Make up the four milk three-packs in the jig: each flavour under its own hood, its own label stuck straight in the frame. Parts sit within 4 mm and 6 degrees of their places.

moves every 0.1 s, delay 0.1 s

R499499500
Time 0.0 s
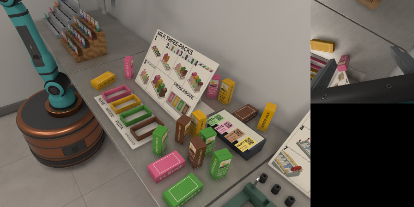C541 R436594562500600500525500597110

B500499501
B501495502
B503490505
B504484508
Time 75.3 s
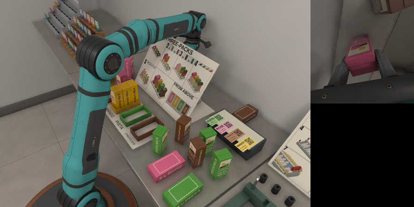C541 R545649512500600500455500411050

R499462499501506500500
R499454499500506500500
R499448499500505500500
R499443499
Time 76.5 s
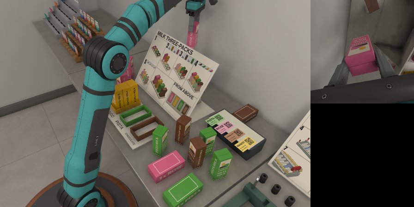C541 R544597512500600500449500414049

R473446487500491500500
R461457482500487500500
R452469478500484500500
R446482475500482500500
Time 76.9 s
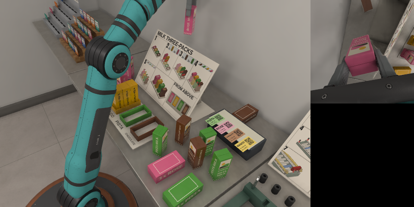C541 R536580508500600500457501410049

R444491474500481500500
R443498474500481500500
R442502474500481500500
R442503472500481501500
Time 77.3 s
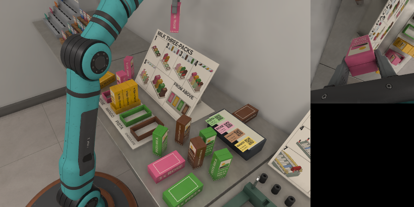C541 R518576500501600500478501402049

R442503472500481501500
R442505472500481501500
R442506474500481500500
R442509474500482500500
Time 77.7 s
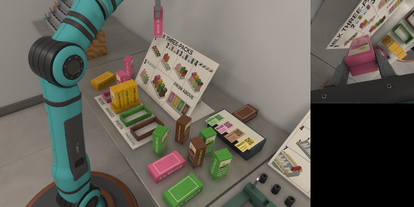C541 R498578492500600500500500400049

R443511475500482500500
R444515476500483501500
R446519476500484501500
R448525477500486501500
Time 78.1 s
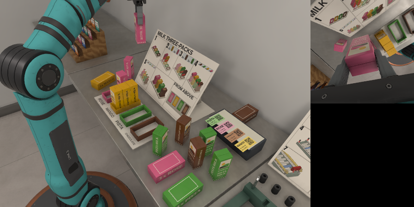C541 R479582484501600500521500402049

R451530477500487501500
R454535478500489501500
R458539479500490501500
R461543480500491500500
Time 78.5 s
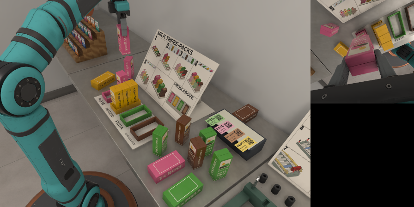C541 R462592476500600500537500407049

R464545482500492500500
R470548485500493500500
R478549489500494501500
R488549494
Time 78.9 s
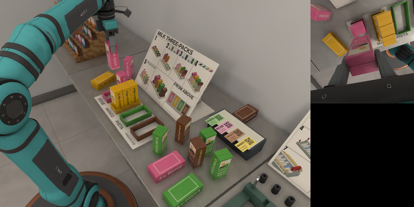C541 R450608470501600500546500411049

R495547498
R500542501
R502537501
R503531501
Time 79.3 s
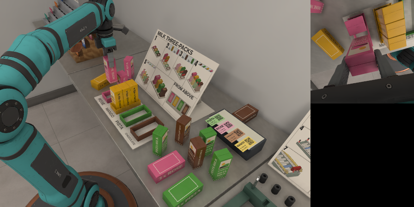C541 R447624469500600500548500413049

R502526501
R502520501
R501516501
R501509500
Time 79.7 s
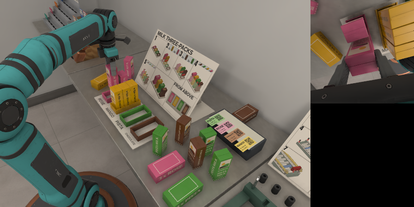C541 R448635470500600500548500413049

hold
hold
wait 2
R500500500500499500500
R501503500501498500506
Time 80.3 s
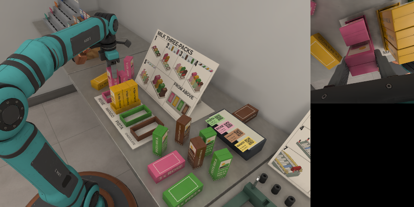C541 R449637470500600500548500413049

R502505501501497499500
R503506501
R502505500500498499500
R501506500
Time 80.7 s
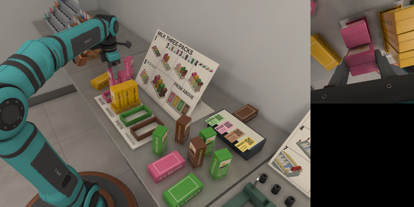C541 R449639471500600501551501414049

R500506499500499500500
R500506499
R500505499
R500505499
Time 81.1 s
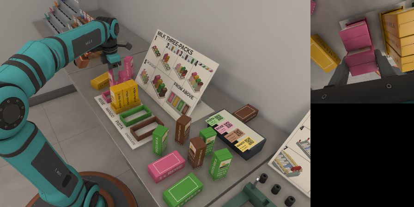C541 R450642471501600501552500414049

R499506499
R499506499
R499506499
R500505499
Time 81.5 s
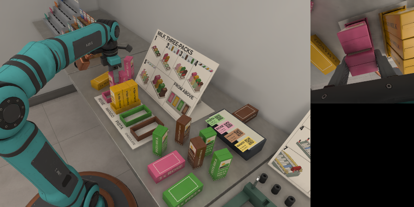C541 R450644471501600501552500414049

R500506499
R499505499
R499504499
hold
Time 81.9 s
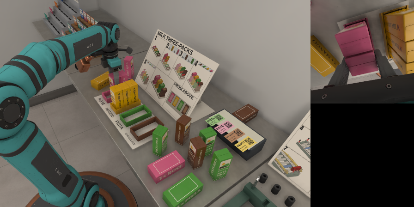C541 R450647471501600501552500414049

hold
R500500499500499500517
hold
hold
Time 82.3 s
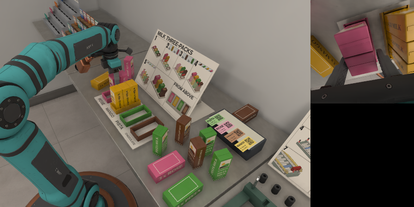C541 R450647471501600501552500415066

R499499499
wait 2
R499498499
R500492499
R500485499
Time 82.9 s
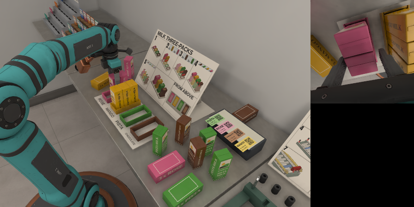C541 R450647471501600501553500415066

R500475499
R500467500500501500500
R502462507500504500500
R504462516500509500500
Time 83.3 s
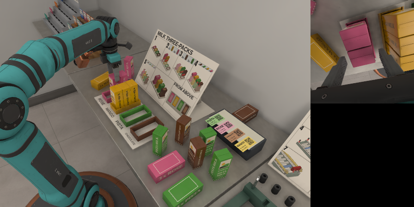C541 R450639471500600501552500415066

R507472529500515500500
R509485538500519500500
R511495543500522500500
R511500546500523500500
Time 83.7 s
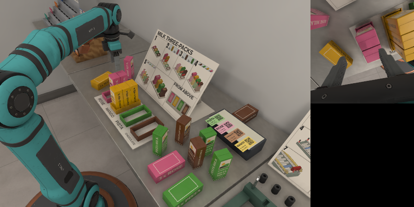C541 R452631481500600500537500407066

R511500546500523500500
R511501546500523500500
R512501544501523500500
R512502543501523500500
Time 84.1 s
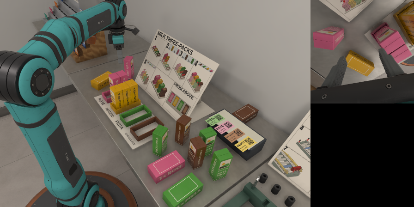C541 R456631497500600499510499401066

R512503541501522500500
R511504539501521500500
R510511534501518500500
R508519528501515500500
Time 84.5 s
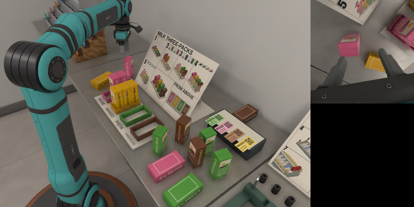C541 R460633511500600500484500401066

R505527518500510500500
R503530510
R501529504
R500526501
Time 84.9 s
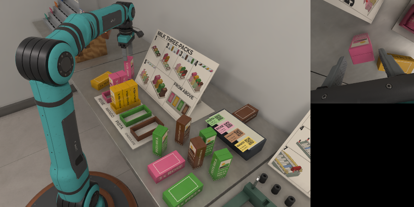C541 R462642517500600499473499404066

R500521499
R500516499
R500510498
hold
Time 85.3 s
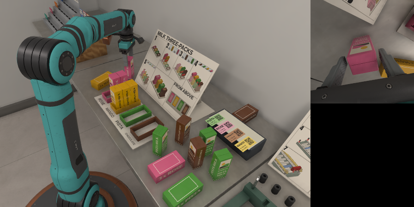C541 R462649518500600500473500404066

hold
hold
R500498499501500500496
hold
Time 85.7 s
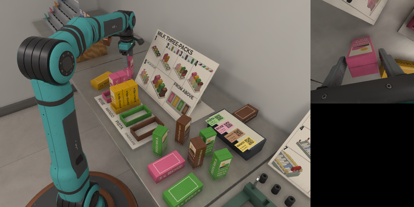C541 R462650518500600500473500404064

R499498499500500500496
hold
R499499499500500500496
hold
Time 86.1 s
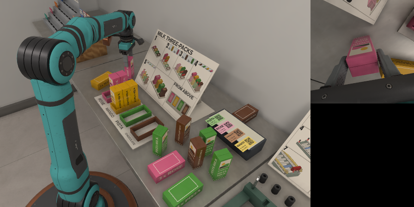C541 R462650518500600500473500404054

R500499499500500500496
hold
R500499499500500500496
hold
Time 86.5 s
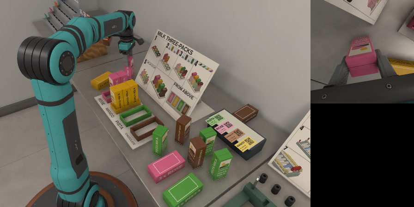C541 R462650518500600500473500404048

R500498498501500500496
hold
hold
hold
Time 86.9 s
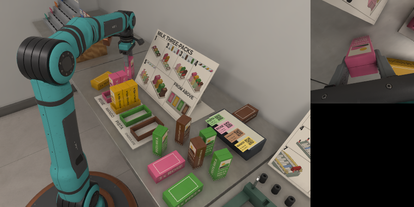C541 R462650518500600500473500404048

hold
hold
hold
R500497499
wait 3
R499490499
R499481499
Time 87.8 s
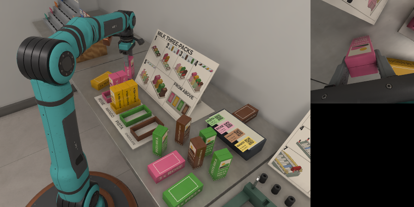C541 R462650518500600500473500404048

R498469499
R496463497500499499500
R486465487500494500500
R475471475500488500500
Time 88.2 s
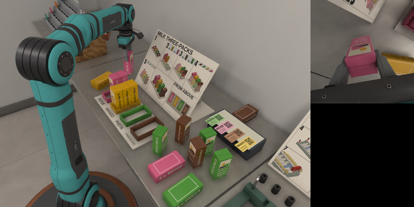C541 R462641518500600500474500404048

R464480463500482500500
R458487456500479500500
R455493454500477500500
R456496453499477500500
